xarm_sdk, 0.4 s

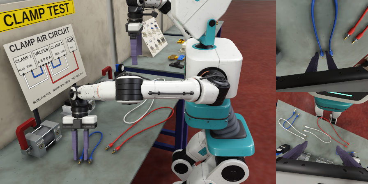R 369 -40 312, 0 0 -100, 0 100 0, 128. L 550 335 16, -5 42 -91, -99 -11 0, 30. Base. Camera 177 1015 677, 16 -87 -46, -99 -16 -4
right.set_servo_cartesian([369.5, -40.2, 312.4, 180.0, 0.0, -180.0])
right.set_gripper_position(850)
left.set_servo_cartesian([550.2, 335.5, 15.9, 179.9, 24.8, -83.7])
left.set_gripper_position(201)
base.move(0.0, 0.0, 0.0)

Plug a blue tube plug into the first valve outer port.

right.set_servo_cartesian([369.7, -40.1, 312.3, 180.0, 0.0, -180.0])
left.set_servo_cartesian([550.2, 335.5, 14.9, 179.9, 24.8, -83.7])
left.set_gripper_position(1)
